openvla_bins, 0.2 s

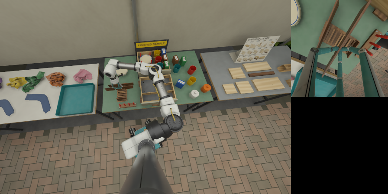R -283 -101 1041, 0 36 93, 11 93 -35, 2, tips 0 -9 198, 4 5 197, -4 5 197. Base. Camera 1081, 0 -36 -93

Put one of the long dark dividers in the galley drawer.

137 120 112 128 120 106 14 128 128 128 128 128 128 128 128 128 128 128 128
